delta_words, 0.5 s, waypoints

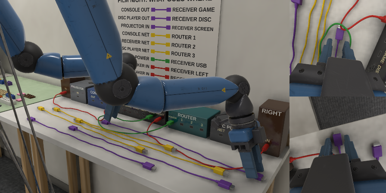R 293 406 668, 26 94 -22, -66 0 -75, 32. L -130 386 1022, -29 94 18, 53 0 85, 28. Base. Camera 426, 0 29 96, 100 0 0

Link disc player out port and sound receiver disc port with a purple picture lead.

R down 5 tipaway 0 L left 12 down 24 away 10 tipaway 0 open 4 B500500500
